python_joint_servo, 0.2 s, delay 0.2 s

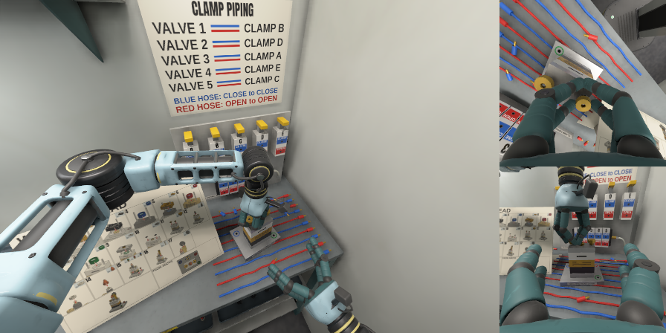R joints -38 37 -22 134 9 10 93, 357 -65 1011, 76 64 7, 64 -77 0, 112, tips 19 -66 131, 19 66 131, -19 66 131, -19 -66 131. L joints 90 25 -94 98 -91 86 -127, 451 48 1007, 0 0 -100, -95 33 0, 0, tips 19 7 130, 19 -5 130, -19 -17 130, -19 19 131. Torso joints 760. Base. Camera 137 13 1473, 77 12 -62, 16 -99 0
right.servo_j([-0.664, 0.643, -0.384, 2.340, 0.157, 0.169, 1.623])
right.gripper.move(0.112)
right.move_thumb(0.019, -0.066, 0.131)
right.move_index(0.019, 0.066, 0.131)
right.move_middle(-0.019, 0.066, 0.131)
right.move_ring(-0.019, -0.066, 0.131)
left.servo_j([1.578, 0.445, -1.640, 1.708, -1.580, 1.504, -2.211])
left.gripper.move(0.000)
left.move_thumb(0.019, 0.007, 0.130)
left.move_index(0.019, -0.005, 0.130)
left.move_middle(-0.019, -0.017, 0.130)
left.move_ring(-0.019, 0.019, 0.131)
torso.move(0.760)
base.move(0.000, 0.000, 0.000)

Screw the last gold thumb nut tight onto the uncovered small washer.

left.servo_j([1.577, 0.470, -1.638, 1.752, -1.584, 1.507, -2.647])
left.move_thumb(0.019, -0.001, 0.126)
left.move_index(0.019, 0.009, 0.123)
left.move_middle(-0.019, -0.005, 0.125)
left.move_ring(-0.019, 0.004, 0.125)
